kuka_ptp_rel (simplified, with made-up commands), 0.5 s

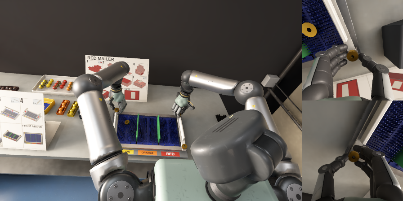R joints 113 2 -130 66 -65 40 32, 628 -67 44, -7 0 -100, -51 86 3, 23, tips 0 -19 145, 23 10 146, 0 22 148, -23 11 145. L joints 115 29 -135 68 -71 34 12, 634 330 43, -7 0 -100, 39 92 -3, 27, tips 0 23 145, 23 -21 147, 0 -22 147, -23 -21 147. Torso joints 670. Base. Camera -83 214 806, 73 -9 -68, -2 -99 11

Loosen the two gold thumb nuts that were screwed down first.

R: PTP_REL {A1 0.03, A2 0.06, A3 0.03, A4 0.09, A5 0.00, A6 -0.04, A7 0.02}
R: GRIP(8.2)
R: SET_thumb({thumb_x 0.0, thumb_y -2.2, thumb_z 1.0})
L: PTP_REL {A1 -1.11, A2 0.95, A3 2.96, A4 -0.50, A5 -2.53, A6 -2.38, A7 11.82}
L: GRIP(6.7)
L: SET_thumb({thumb_x 0.0, thumb_y -31.6, thumb_z -17.7})
L: SET_index({index_x 0.0, index_y 17.1, index_z -6.8})
L: SET_middle({middle_x 0.0, middle_y 17.6, middle_z -7.3})
L: SET_ring({ring_x 0.0, ring_y 17.0, ring_z -6.7})
